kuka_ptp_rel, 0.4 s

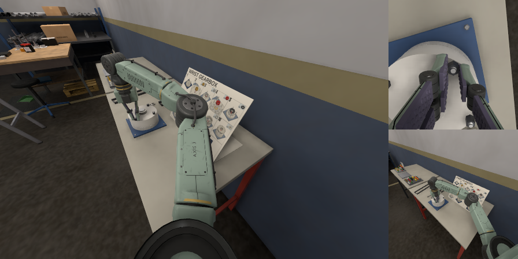R joints 13 102 -80 65 96 -104 -136, 812 210 96, 0 0 -100, -16 99 0, 13. Torso joints 613. Base. Head -8 42. Camera 239 -11 490, 73 -10 -67, -14 -99 0

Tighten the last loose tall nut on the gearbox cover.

PTP_REL {A1 1.19, A2 0.92, A3 -1.41, A4 1.17, A5 1.87, A6 1.30, A7 48.17}
GRIP(0.5)
SET_torso({t1 1.4})
